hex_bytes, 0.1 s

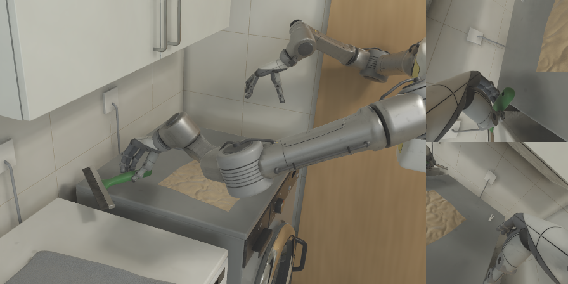R 207 582 1608, 0 100 0, -91 0 40, 104, tips 9 -10 133, 25 112 135, 7 113 135, -11 113 131. L -208 706 1244, -48 85 -24, 53 7 -84, 24, tips 16 -32 133, 24 -71 134, 8 -73 136, -11 -64 130. Camera 787, 2 43 90, 100 -4 0

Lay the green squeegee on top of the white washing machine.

80080080080080080000080080080080080080080080080080080080076186285077E7F373FEA38008008008008008008008008008007F780C
